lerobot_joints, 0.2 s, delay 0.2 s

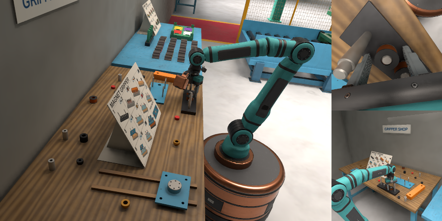R joints 2 -22 127 0 75 -54, 423 -15 38, 0 0 -100, -78 62 0, 60. Base. Camera 700 1367 745, -9 -85 -52, -99 4 11
{"j1.pos": 2.4, "j2.pos": -22.0, "j3.pos": 126.8, "j4.pos": 0.1, "j5.pos": 75.2, "j6.pos": -53.8, "grip.pos": 54, "forward.pos": 0.0, "left.pos": 0.0, "turn_left.pos": 0.0}

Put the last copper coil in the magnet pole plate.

{"j1.pos": 2.1, "j2.pos": -20.8, "j3.pos": 122.1, "j4.pos": 0.1, "j5.pos": 78.8, "j6.pos": -54.5, "grip.pos": 54, "forward.pos": 0.2, "left.pos": 0.0, "turn_left.pos": 0.0}
